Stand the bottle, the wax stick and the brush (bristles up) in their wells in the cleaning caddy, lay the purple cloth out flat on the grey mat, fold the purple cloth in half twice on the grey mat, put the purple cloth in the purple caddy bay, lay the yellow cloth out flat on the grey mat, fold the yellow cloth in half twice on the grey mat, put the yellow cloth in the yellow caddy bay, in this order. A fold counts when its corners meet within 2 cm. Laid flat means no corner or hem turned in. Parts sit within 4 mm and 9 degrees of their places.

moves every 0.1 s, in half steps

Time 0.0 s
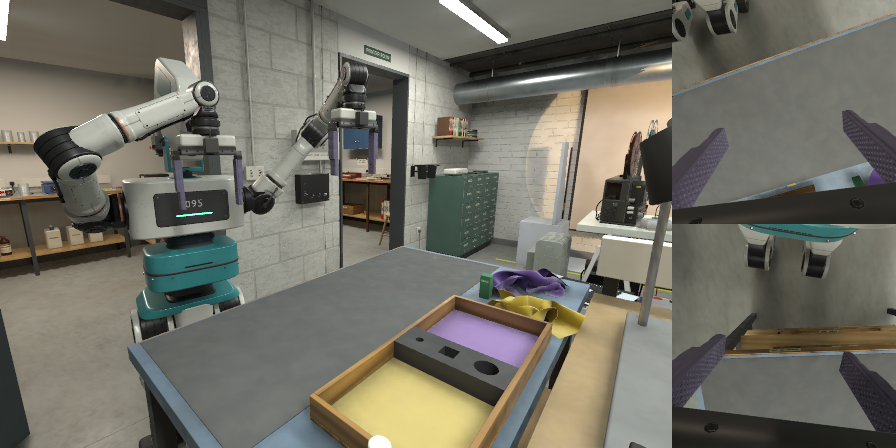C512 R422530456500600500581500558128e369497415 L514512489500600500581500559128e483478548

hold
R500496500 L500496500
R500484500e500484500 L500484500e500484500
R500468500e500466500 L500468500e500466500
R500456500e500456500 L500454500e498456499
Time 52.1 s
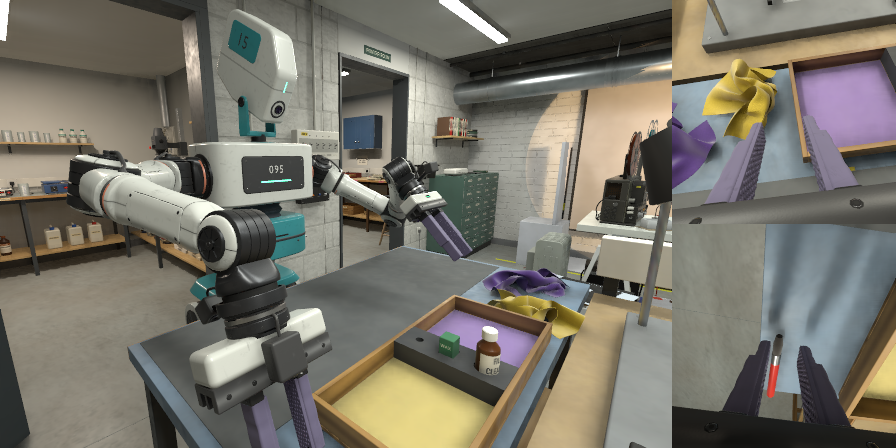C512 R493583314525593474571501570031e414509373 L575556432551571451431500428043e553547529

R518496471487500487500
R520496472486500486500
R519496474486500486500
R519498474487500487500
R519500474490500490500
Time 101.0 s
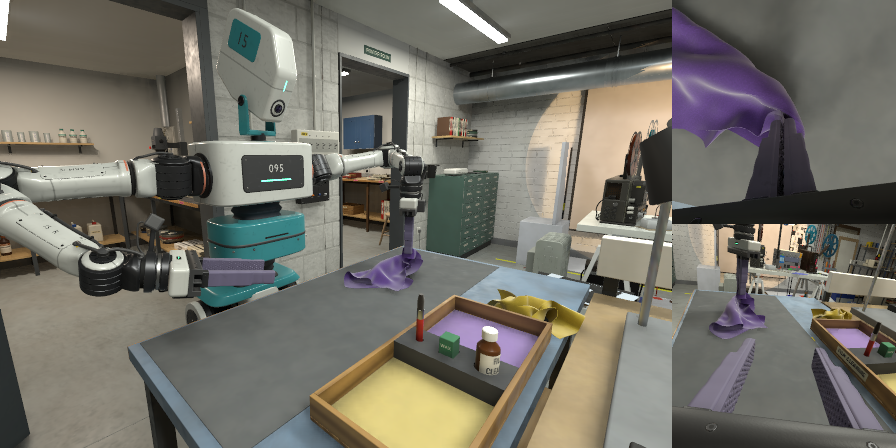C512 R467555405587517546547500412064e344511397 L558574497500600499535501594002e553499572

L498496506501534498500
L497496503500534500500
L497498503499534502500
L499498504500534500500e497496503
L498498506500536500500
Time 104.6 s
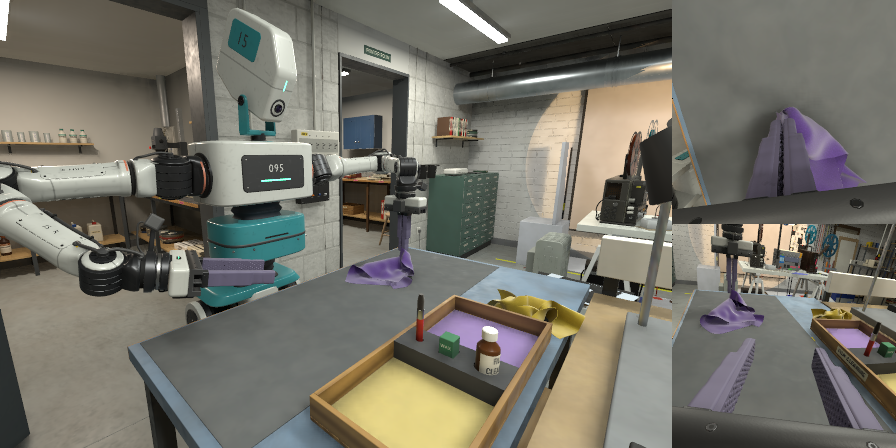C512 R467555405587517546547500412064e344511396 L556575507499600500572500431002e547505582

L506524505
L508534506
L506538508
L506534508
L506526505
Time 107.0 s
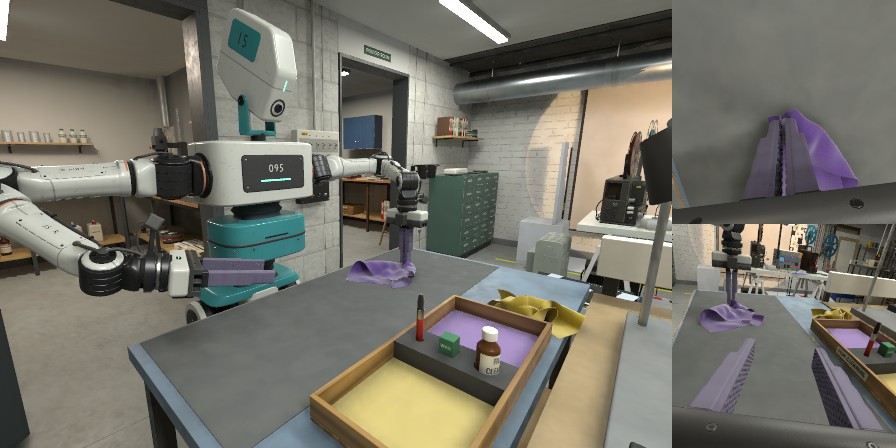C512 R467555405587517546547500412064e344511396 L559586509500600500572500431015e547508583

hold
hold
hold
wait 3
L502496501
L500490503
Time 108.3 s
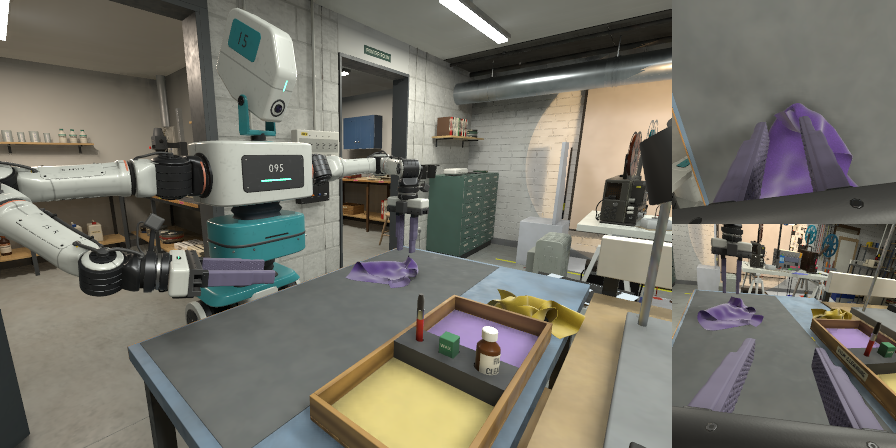C512 R467555405587517546547500412064e344511396 L559575509500600500571500429035e546507584

L499468489500516500500
L498480480500522500500
L496490476500528500500
L495496475500532500500
L493498474500532500500
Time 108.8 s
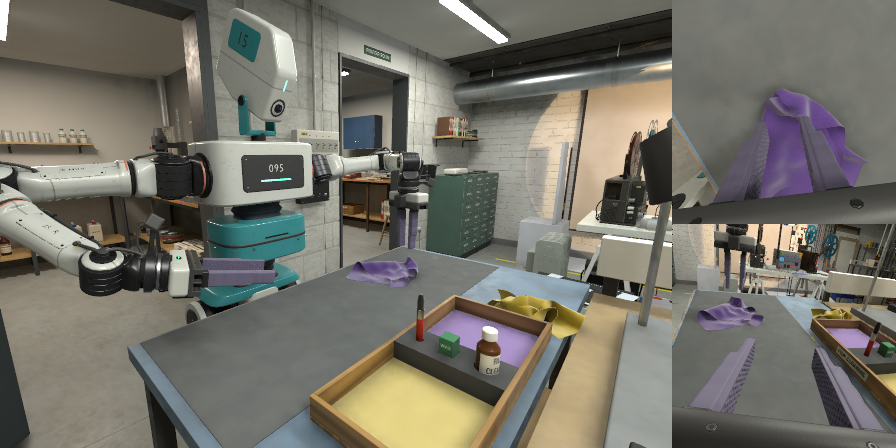C512 R467555405587517546547500412064e344511396 L558571504500600500553500416035e549504579

L491498472500532500500
L491498472500532500500
L491496472500534500500e513480472
L493496471500534500500
L496496471500532500500
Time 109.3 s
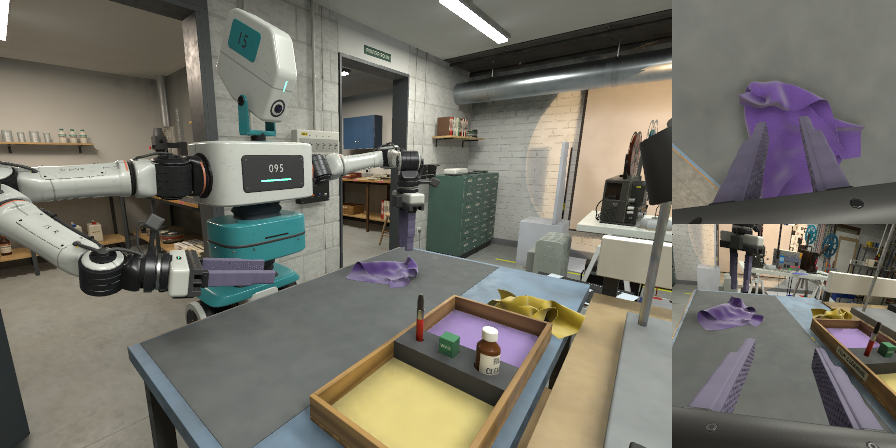C512 R467555405587517546547500412064e344511397 L556570496500600501521501402035e553500572

L494496472500532500500
L493498474500532500500
L493498474500532500500
L493498474497534500500
L493498474497534500500
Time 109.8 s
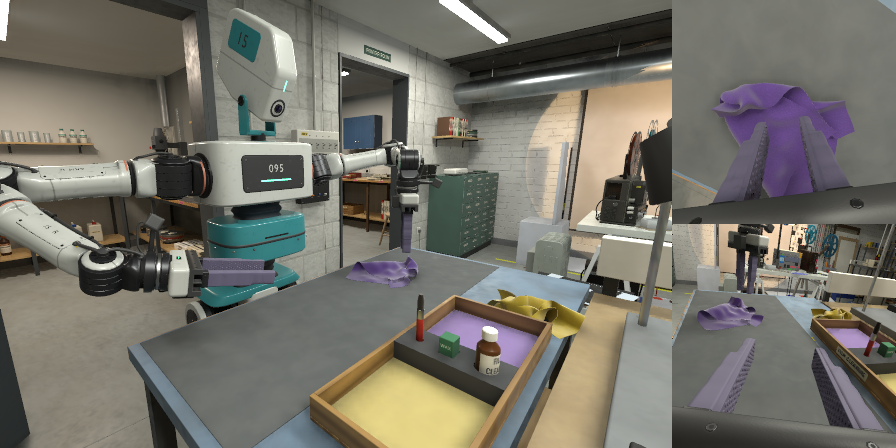C512 R467555405587517546547500412064e344511397 L554570488500600500489500401035e556497564

L493500474500532500500
L493504474500532500500
L493508474500532500500e507490472
L492510475500532500500
L492510475500532500500
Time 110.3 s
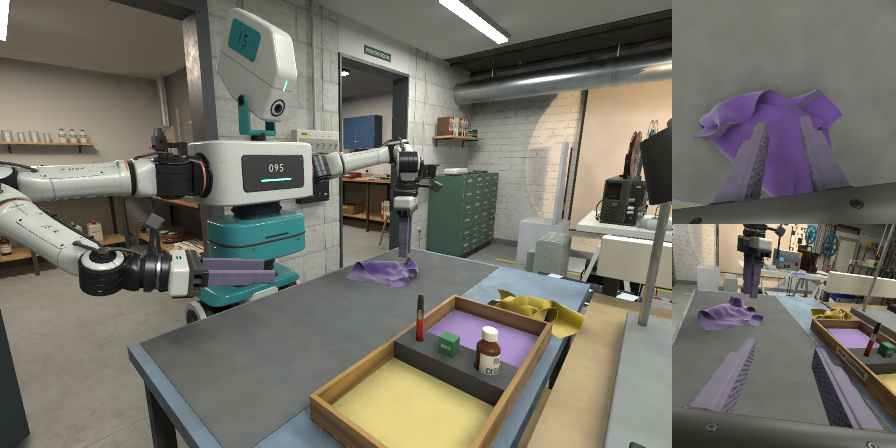C512 R467555405587517546547500412064e344511396 L551571481500600501459501409035e558495556

L493512477500534500500
L492512475498534499500
L492512475497532500500
L492510475500532500500
L495512475500532500500
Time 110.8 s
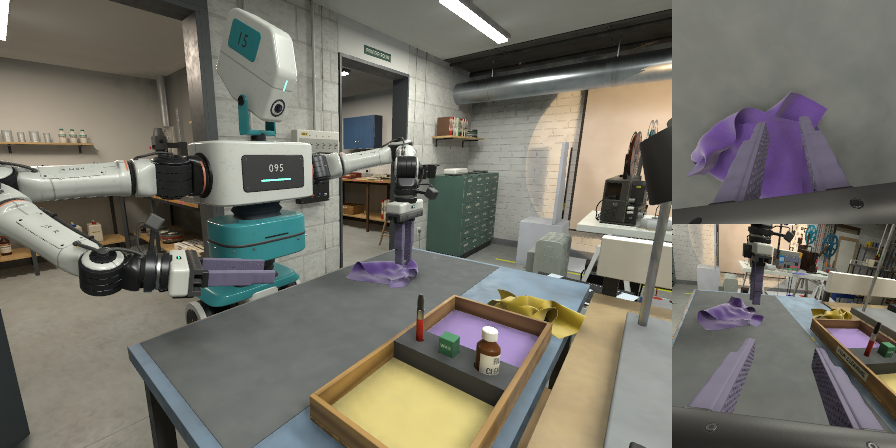C512 R467555405587517546547500412064e344511396 L549574474500600501432501427035e560496549

L495512475500532500500e503496474
L493512477500532500500
L493512477500532500500
L492512475499532502500
L492512478499530502500
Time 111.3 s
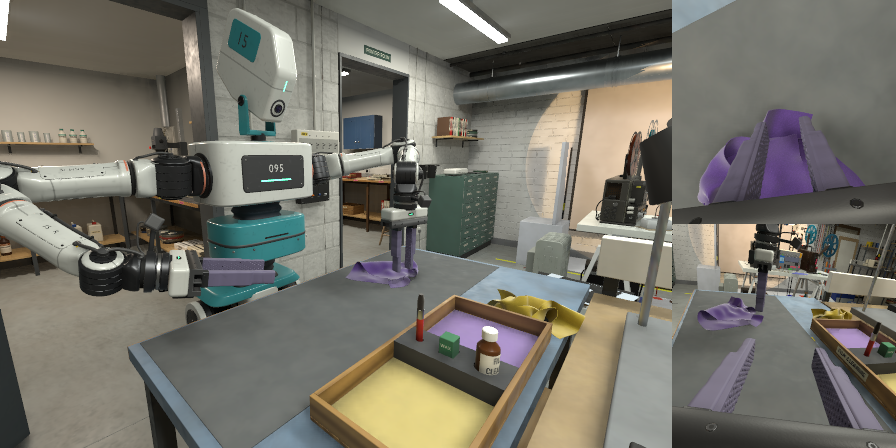C512 R467555405587517546547500412064e344511397 L547578467500600501413500451035e561496541

L494510482498524499500
L496506489498516499500
L498504493500510500500
hold
hold
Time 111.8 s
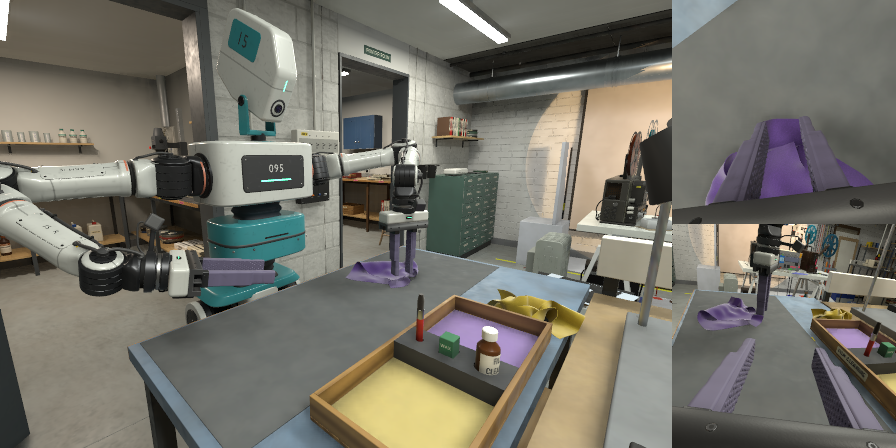C512 R467555405587517546547500412064e344511397 L546579465500600500408500461035e561497538

hold
L498502499500502500497
L497506500500504500500
L497508500500504500507
L497510500500504500500
L496512499500506500500
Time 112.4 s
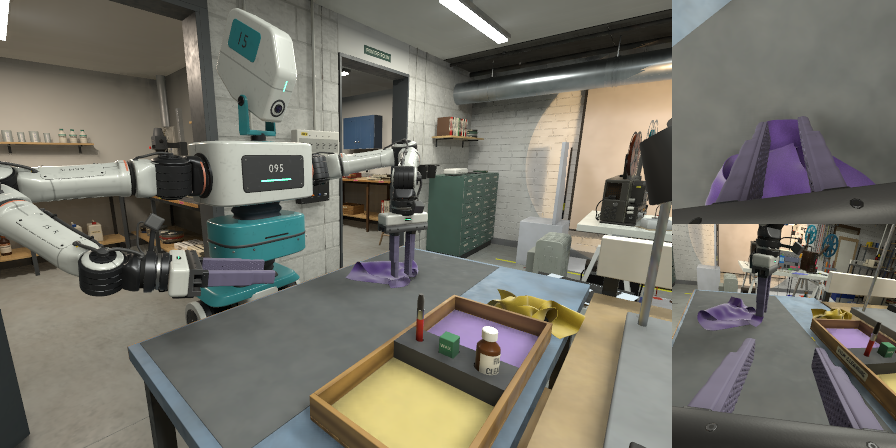C512 R467555405587517546547500412064e344511397 L546581465500600500407501464032e561498537

L494512501500506500500
L496510502500506500500
L497510500
L497510500500504500500e500498497
L497510500500506500500
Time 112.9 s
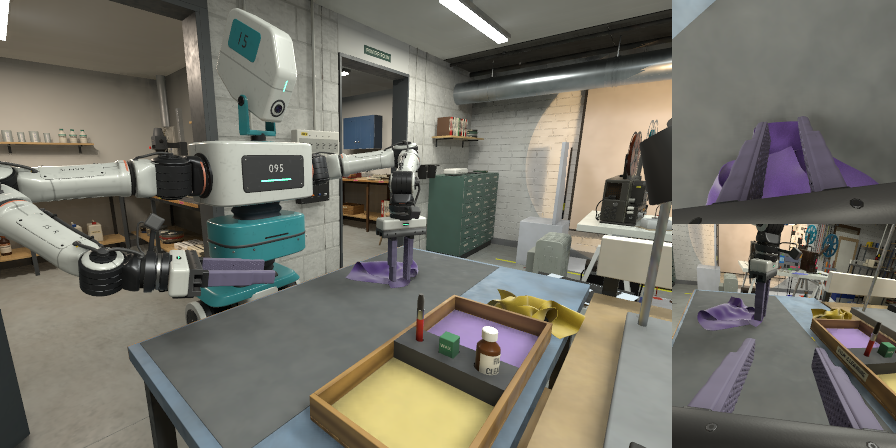C512 R467555405587517546547500412064e344511397 L545584465500600501405500469032e561499536

L497510500500506500500
L497512500500506500500
L496512499
L494510501500504500500
L496510502500506500500
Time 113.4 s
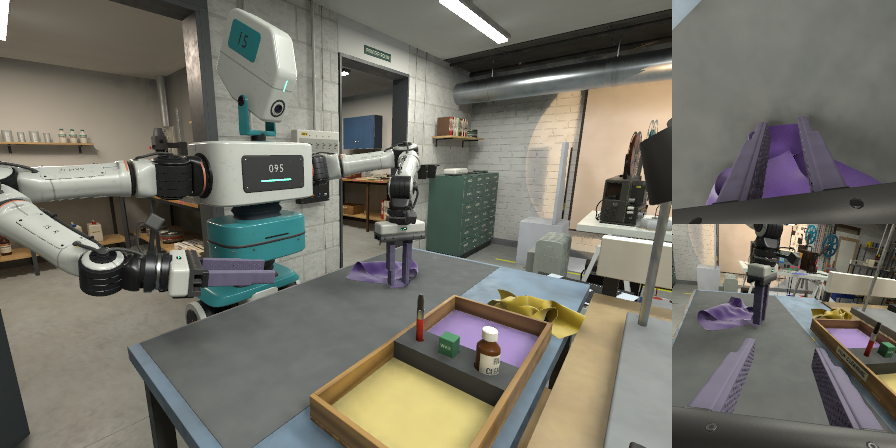C512 R467555405587517546547500412064e344511397 L544587465500600501404501474032e561500536

L499512502
L500512500
L500508500
L498508499
L500508500
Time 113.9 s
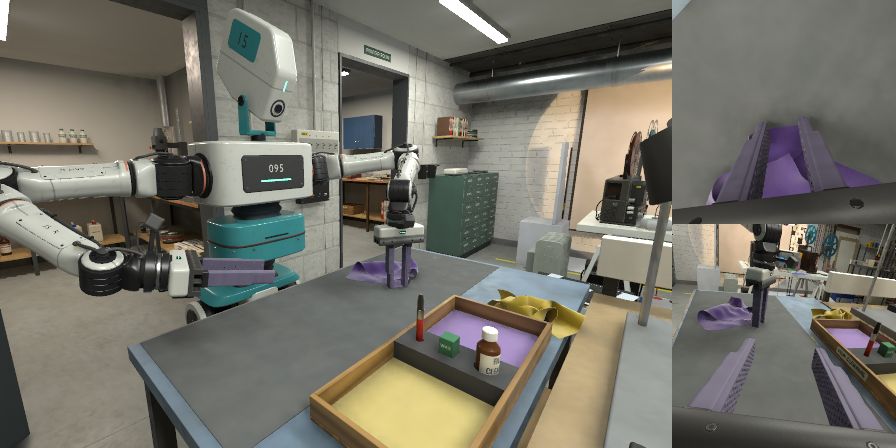C512 R467555405587517546547500412064e344511397 L544589465501600501403501475032e562501535

L500500500
hold
hold
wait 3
L499500502500500500490
L499502502500500500490
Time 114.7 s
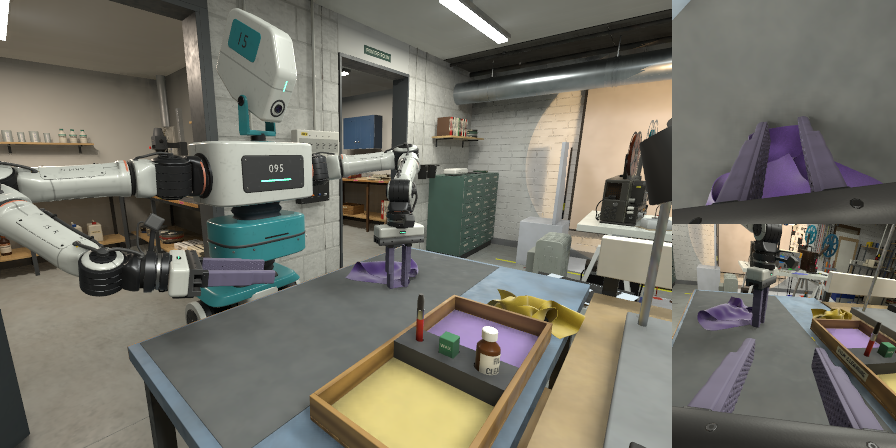C512 R467555405587517546547500412064e344511397 L543589465501600501403501475032e562501535

L500504500500500500490
L500506500499500502490
L500506500499502502490
L500506500500500500490
L500506500500500500490
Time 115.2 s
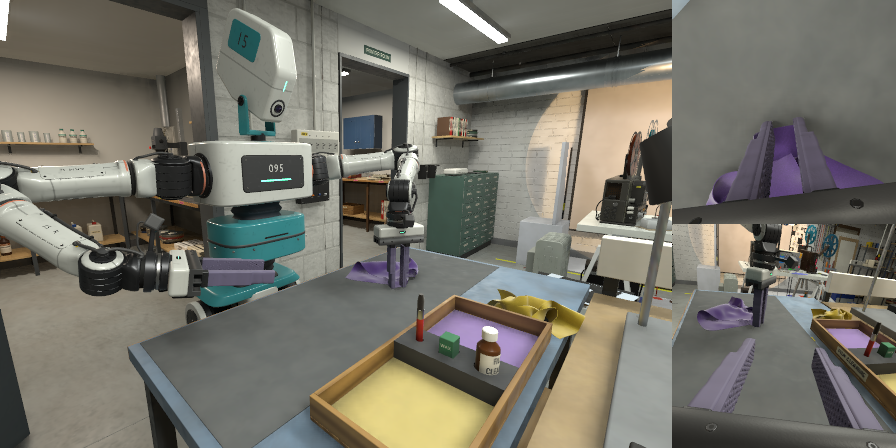C512 R467555405587517546547500412064e344511397 L543589466501600500403501475022e562501536

hold
L497506500499500502494
L497506500499500502494
L500506500500500500495
hold
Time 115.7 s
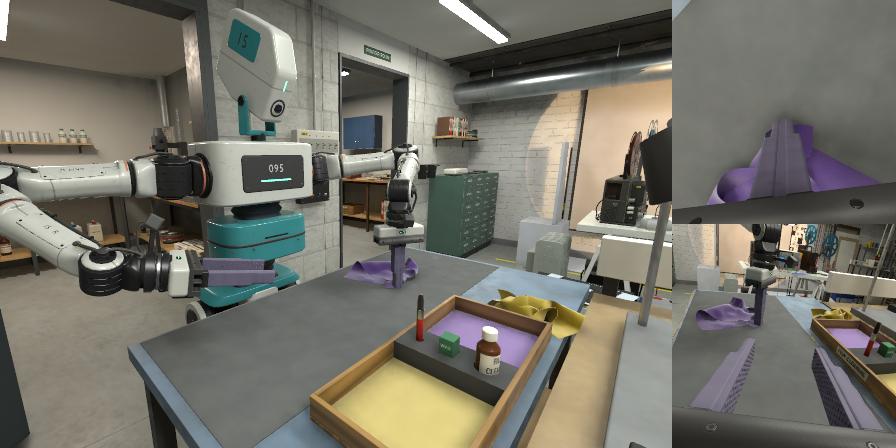C512 R467555405587517546547500412064e344511397 L544589465501600500403501476000e562501536

hold
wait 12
L499500502
L497496500
L496494499
L493492499
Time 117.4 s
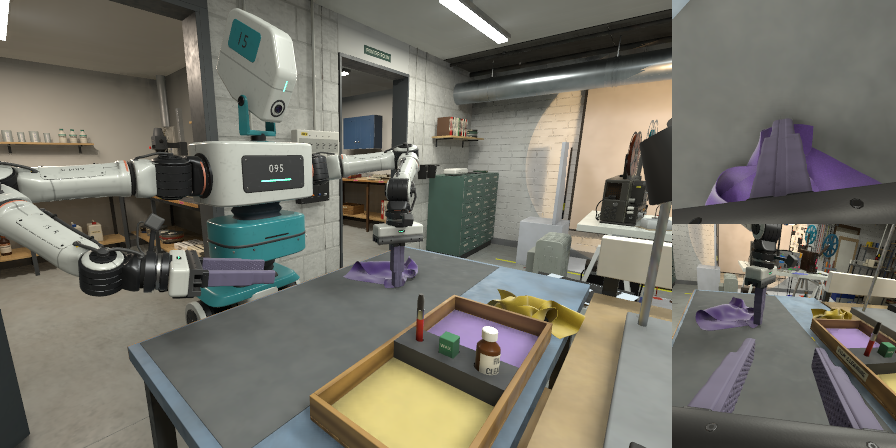C512 R467555405587517546547500412064e344511397 L543588466501600500403501476000e562501536

L490492500
L489496501
L489500501
L489500501
L489500501
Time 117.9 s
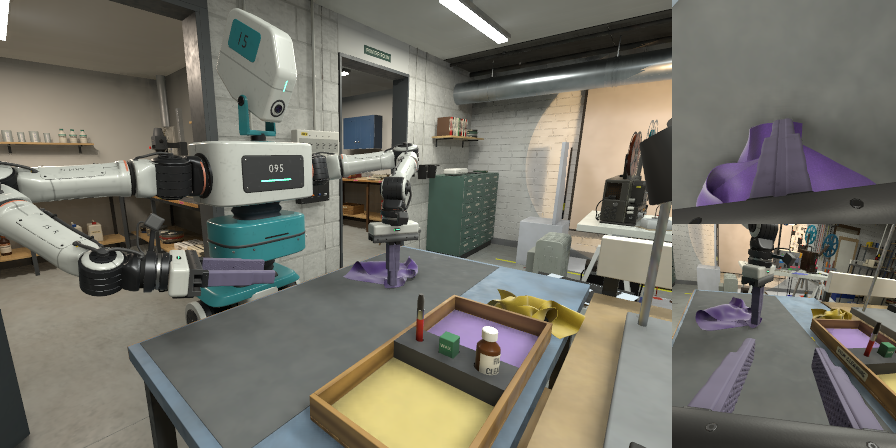C512 R467555405587517546547500412064e344511397 L540588466501600500403501476000e561500535

L489500501
L489502501
L490502500
L491502498
L493504499
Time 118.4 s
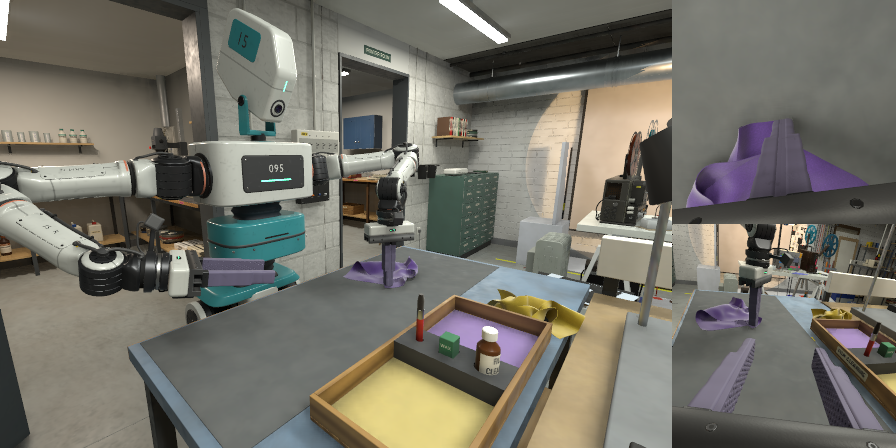C512 R467555405587517546547500412064e344511397 L537588466501600500403501476000e561500534

L497506500
L499508502
L500510500
L500510500
L500500500
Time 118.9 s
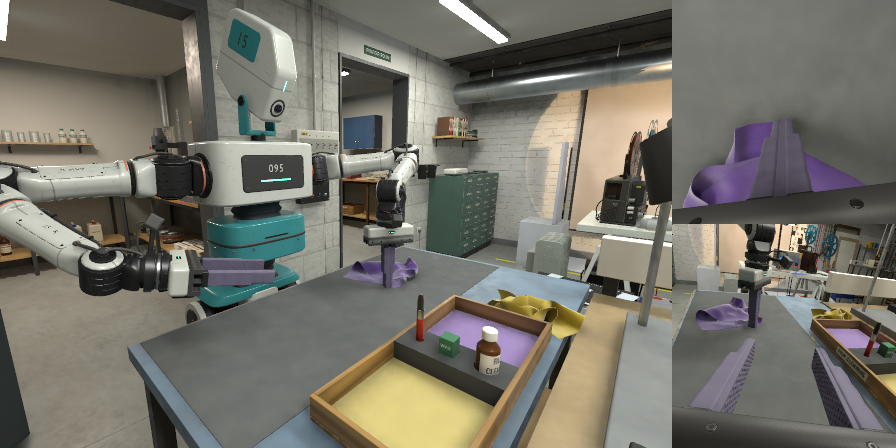C512 R467554405587517546547500412064e344511397 L537589466501600500403501476000e562501534

hold
hold
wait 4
L500502497
L501502496500498500500
L502502488500494500500
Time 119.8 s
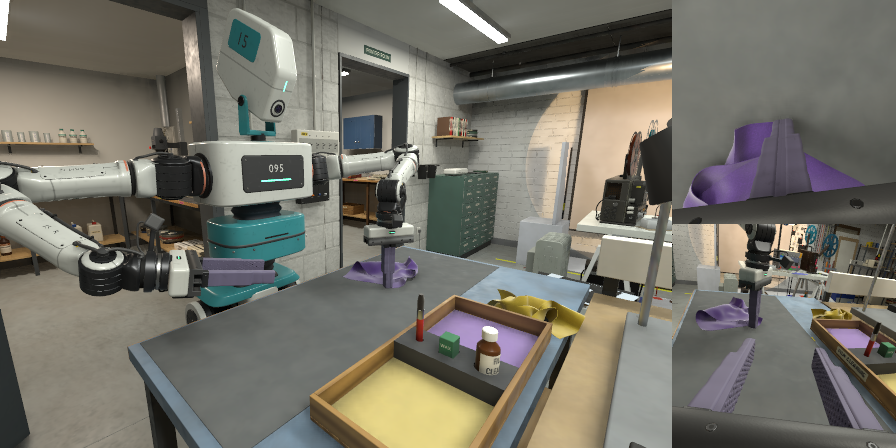C512 R467555405587517546547500412064e344511397 L537589465501600500403501475000e561501534

L503504484500492500500
L505504481500490500500
L506502479499490502500
L505502478499490502500
L505504478500488500500
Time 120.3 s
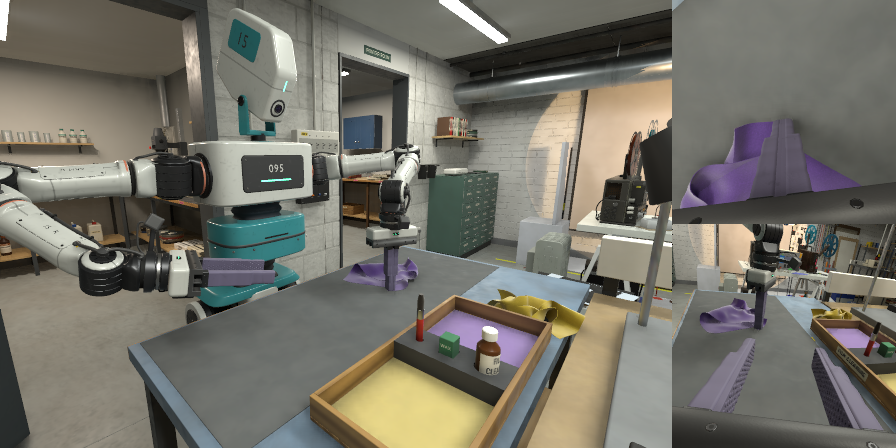C512 R467555405587517546547500412064e344511397 L538589460500600500406500466000e561502529

L503504477500488500500
L505502478500490500500
L505502478500490500500
L505504478498488499500
L505504478498490499500
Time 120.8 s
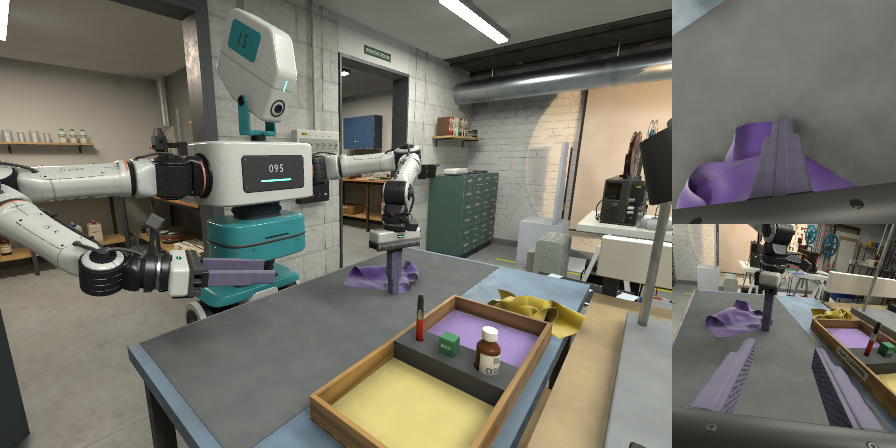C512 R467555405587517546547500412064e344511397 L539589454501600501410501456000e561502524

L504502480500490500500
L506502479499490502500
L505504478499490502500
L505504478500490500500
L505502478498490499500
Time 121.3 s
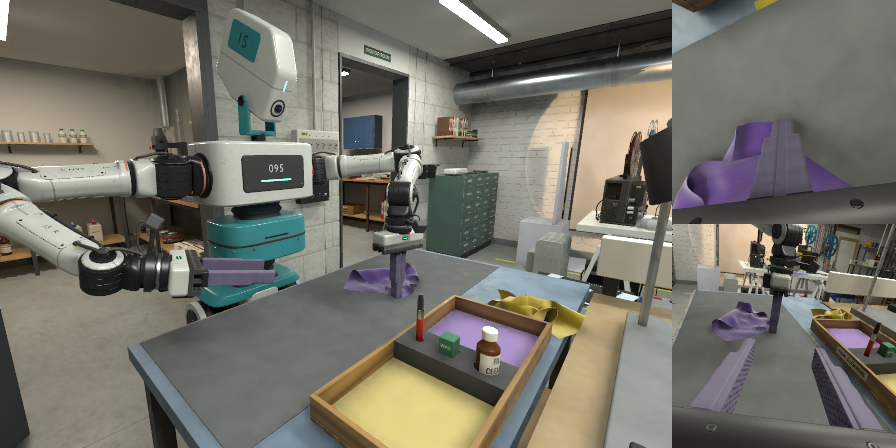C512 R467555405587517546547500412064e344511397 L540589449500600501414500448000e560503519

L505502478498492499500
L505504478500492500500
L502504478500490500500
L504502480500490500500
L505504478498492499500
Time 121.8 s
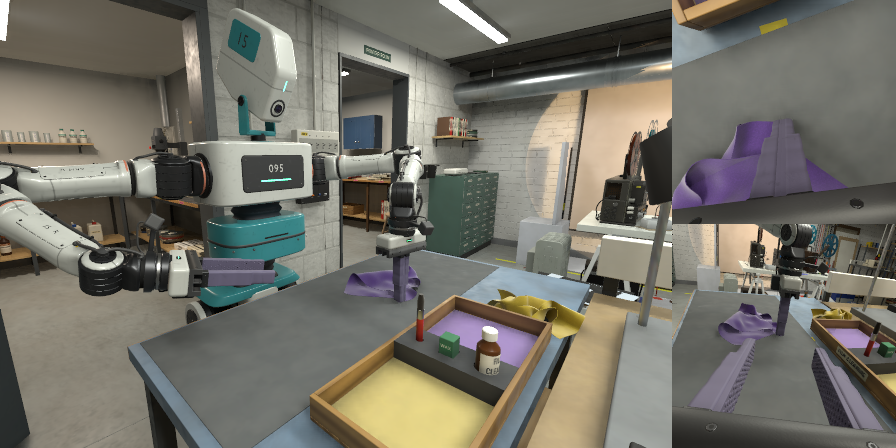C512 R467555405587517546547500412064e344511397 L541589443500600501419501441000e558503514

L505504478498492499500
L505504478500490500500
L504502480499492502500
L503502484499494502500
L503504490498496499500
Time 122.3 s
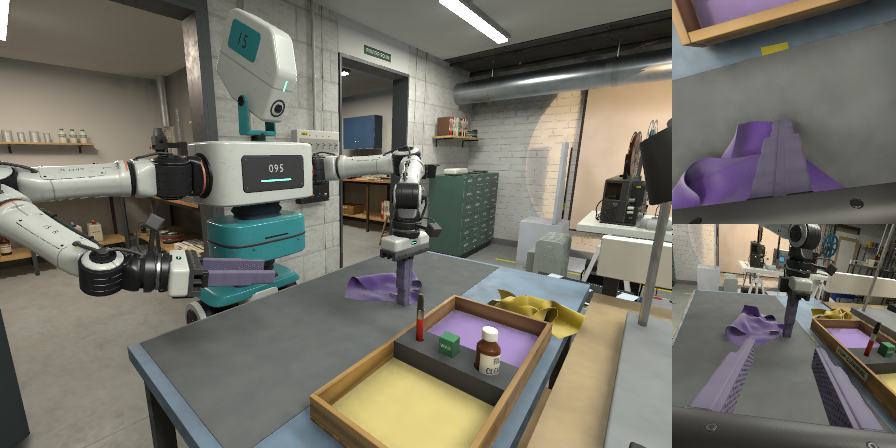C512 R467555405587517546547500412064e344511397 L542589438500600501424500435000e557504509

hold
hold
R509502502499502502491
R516504505498504506500
R530508511497506510500
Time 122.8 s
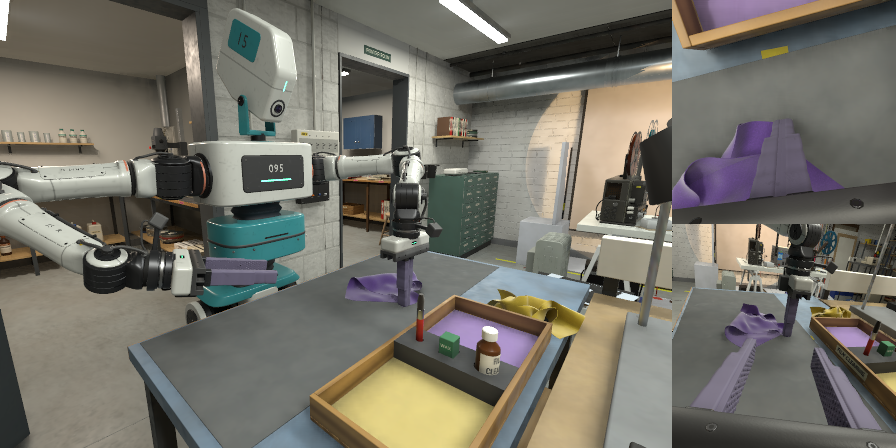C512 R469555405587519545546500411055e345511396 L542589437501600500424501434000e557504509

R541514516496510515491
R555518519495514519500
R560518518494514521496
R551510513495512516500
R535506511496510512500
